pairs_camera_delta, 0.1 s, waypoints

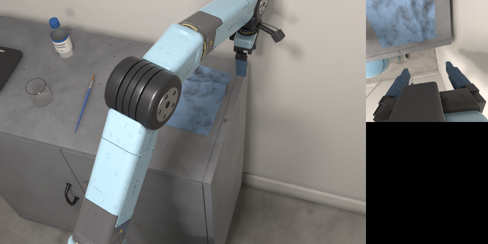R 180 -181 1400, 8 55 83, 33 -80 50, 94. Camera 2132, -7 -55 -83

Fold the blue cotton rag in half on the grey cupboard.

position x=-28 y=-16 z=+18 rotation rx=+0.1 ry=-1.2 rz=-1.4
